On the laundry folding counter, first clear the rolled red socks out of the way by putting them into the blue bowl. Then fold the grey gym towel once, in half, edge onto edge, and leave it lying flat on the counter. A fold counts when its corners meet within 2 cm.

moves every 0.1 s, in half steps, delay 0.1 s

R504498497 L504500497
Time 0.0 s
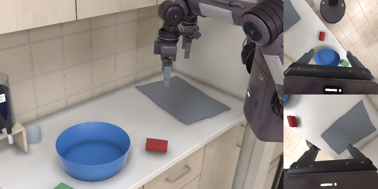C528 R554637604500600500501500600110e631563608 L525622504500600500499500400110e577555447

R504502497 L504502497
R503512499e496512500 L504512497e497514505
R501524498e494526499 L503526499e499530506
R502536496e496538500 L501538498e498540504
R502544496e496542505 L502546496e494544499
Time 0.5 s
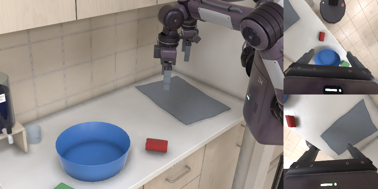C528 R554643604500600500501500600110e630568608 L525628505500600500498500400110e577560447

R504548497e496544505 L504548497e492544498
R504542497e495540502 L504542497e496542503
R503538499e496540500 L504538497e498540504
R503536499e496538500 L504538497e498540504
R504538497e496538500 L504538497e498540504
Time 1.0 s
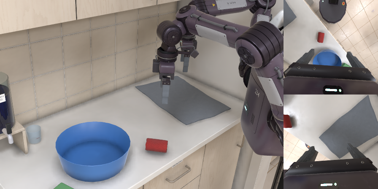C528 R554654604500600500501500600110e630578609 L525639504500600500498500400110e576570446

R502534496e496538498 L502536496e500540504
R502536496e496540500 L502538496e498542504
R504536497e496540500 L504538497e500542504
R503540499e496540500 L504540497e498542504
R503538499e496538500 L503538499e498542504
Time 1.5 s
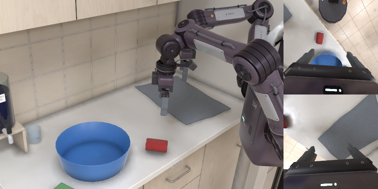C528 R554666604500600500501500600110e630591609 L525652504500600500498500400110e576583446

R504536497e496538500 L503536499e499540506
R502532496e496536498 L502532496e503538508
R501522498e496530494 L502524496e506534510
R501510498e496516494
R504500497e496502498
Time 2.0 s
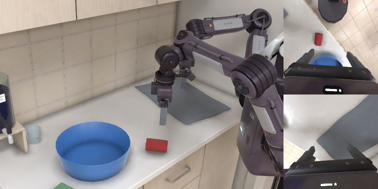C528 R554674604500600500502500600110e630600608 L525659504500600500498500400110e578592447

R504498497
hold
hold
R494502508502504501494 L502504501501516503500
R487504518503506504484 L504508506500534504496
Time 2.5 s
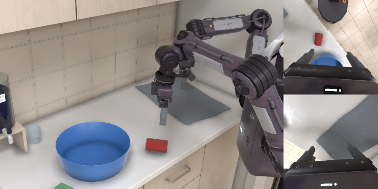C528 R553674605500600500503500600110e630599608 L525659505499600500493500400110e577591447

R481506526505508504500 L505510509499548506500
R477506533504510506470 L504512511499558506493
R471508537504514506500 L503512512499560506500
R467510542505516507475 L503512512498560508500e510494503
R466510543507514508500 L503512512498560508497e514492502
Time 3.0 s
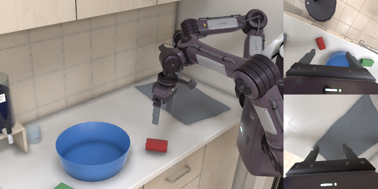C528 R547676613496600503512497599073e626600609 L525662508494600501448497414103e578591446

R468508544506514510487 L504512511497560507494
R468508544505514509500 L504512511496560509500
R467510546505516509486 L504512511496560509496
R465510545506516510500 L504512511494560508500
R466510543505514509490 L504512511492560507500e497502507
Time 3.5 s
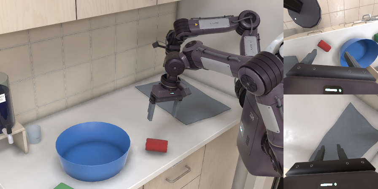C528 R537679627489599510527494596040e620602612 L525666512487599502410489458093e582589446

R466510543505514509500 L503510512491560509500e498502508
R465510545505514509500 L503512512491560509500
R465508545504514511500 L504512511491558509500e497502507
R468508544504514511500 L504512511491558509500e495502506
R468508544504516511500 L502512510489560508500e501500512
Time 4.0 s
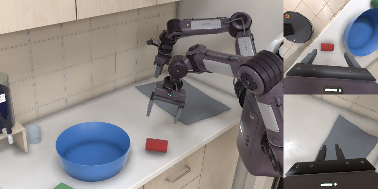C528 R526683641482597515542493591030e612606615 L525670516480598503404479521093e582589448

R466508543504516511500 L502512510487560509500e495504511
R465508545504514511500 L503512512487558509500
R465508545504514511500 L503512512487558509500
R466510543504514511500 L504512511487558509500e495502511
R468510544504514511500 L504512511486558511500e493504510
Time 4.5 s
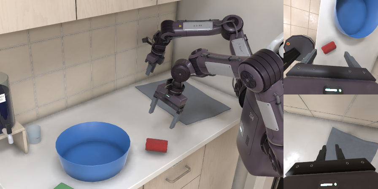C528 R516686653476595521554495584030e606609617 L525674520474596503430478568093e583589450

R467514542504514511500 L504514511484558510500e499502515
R469520541504512511500 L504516511482558509500e495504515
R475528534502510510500 L503518512482558509500e492504516
R480534528501510507500 L503524512482558509500e499502521
R487536518502506505500 L504536511481554511500e499504526
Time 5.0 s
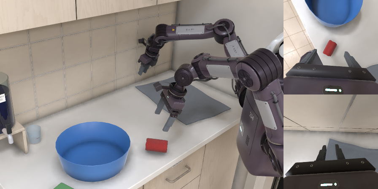C528 R507694665471592526565499576030e597616619 L526679524467594505485490598093e582589454

R493532510500502504500 L504544511482550509500e481514522
R498524504501502503500 L504546506488536506500e472518517
R501518498 L504544502494520504500
R502508496 L503526499496508503500
R504500497
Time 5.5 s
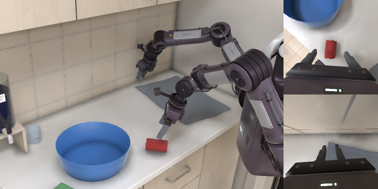C528 R505700667470591527566500575030e596619620 L526690526463593505514500599093e579592458

L504500497
hold
hold
hold
R504496497 L502498496
R504496495
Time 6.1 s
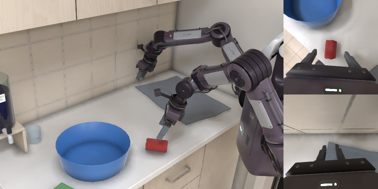C528 R505700667469591527566500575030e596619621 L526691526463593505514500599093e578592458

R504496495
L504498497
hold
L502498496
L501508498502502501497
L498526499
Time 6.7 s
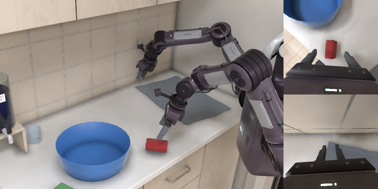C528 R506700667469591527566500575030e596619621 L526691526463593505514500599093e578592458

L494544499
L489558499
L488562501500502500500
L490558502
L491548500
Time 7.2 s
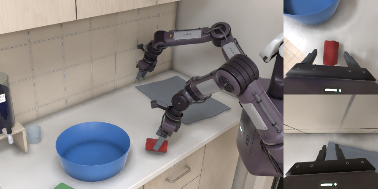C528 R506700667469591527566500575030e596619621 L523707526463593506516500599090e570599463

L492538498e469532509
L496526500502500501460e471530501
L498514499502500501460
L501504498500500500460
L501498498
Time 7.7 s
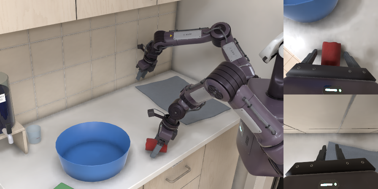C528 R506700667469591527566500575030e596619621 L521714527463593506516500599090e565604464

hold
L501498498500500500460
L501498498500500500460
L504498497502500501490
L504498497502500501490
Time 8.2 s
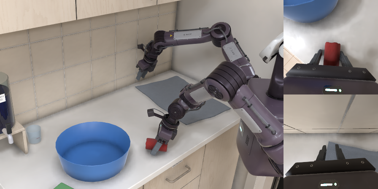C528 R506700667469591527566500575030e596619621 L521713527463593506516500599055e565604464

L503500499500500500490
L501500498500500500490
L503500499500500500490
L501500498500500500490
hold
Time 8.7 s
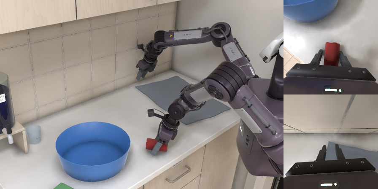C528 R506700667469591527566500575030e596619621 L521713527463593506516500599050e565604464

L501500498500500500490
L501498498500500500490
L503498499500500500490
L503498499500500500490
hold
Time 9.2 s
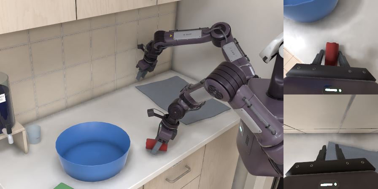C528 R506700667469591527566500575030e596619621 L521713527463593506516500599045e565604464

L502500496502500501490
L502500496502500501490
L502486496500500500490
L504464497500500500490
L504438497500500500490
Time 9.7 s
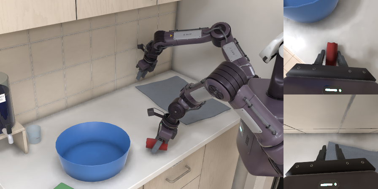C528 R506700667469591527566500575030e596619621 L521710527463593507516499599039e566602462

L506416496500500500490
L500406496e537464482
L488404492500502500500
L467418486500504500500
L440440478500506500500
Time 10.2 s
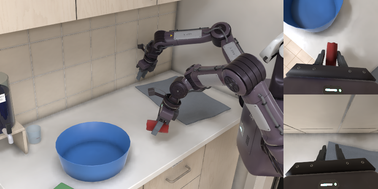C528 R506700667469591527566500575030e596619621 L518686525463593507517499599038e575594455

L418466472500508500500
L410484470500510500500
L408494469500510500500
L408496469499510502500
L410496470501512503500e461536508
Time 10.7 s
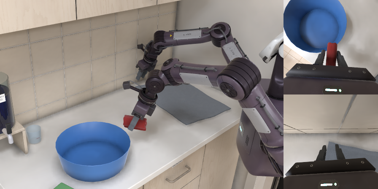C528 R506700667469591527566500575030e596619621 L493681517465593510526500597038e569598454

L409496472501512503500e450550503
L408496469501510503500e445558504
L411496468500508500500e448562515
L423498472500508500500e457560526
L439498480499508502500e469554532
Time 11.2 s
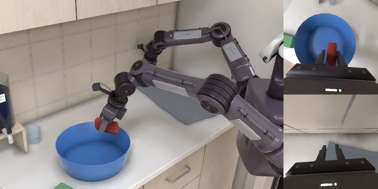C528 R506700667469591527566500575030e597619621 L470681511466593513535499594038e558609455

L464496487e483538527
L487496494
hold
L504498495502500501500
hold
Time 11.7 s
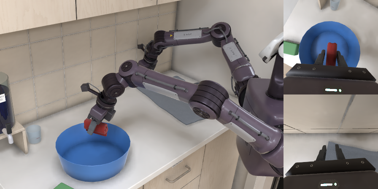C528 R506700667469591527566500575030e597619621 L462681509465593514537500593038e554617459

hold
L501524498
L499552502
L497576501e475546501
L496588500e473554500
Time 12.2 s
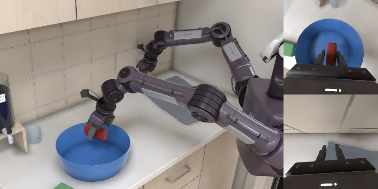C528 R506700667469591527566500575030e597619621 L461691509466593514537499593038e551621457

L496584500
L497570501
L500556500
L501544498500500500540
L502524496500500500540
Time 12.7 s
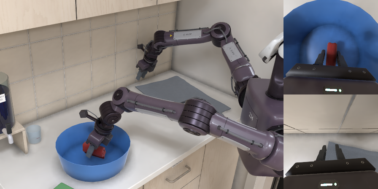C528 R506700667469591527566500575030e597619621 L460710510466593514537499593038e547631457

L501508498499500502540
L504500497500500500540
L505498498500500500536
hold
hold
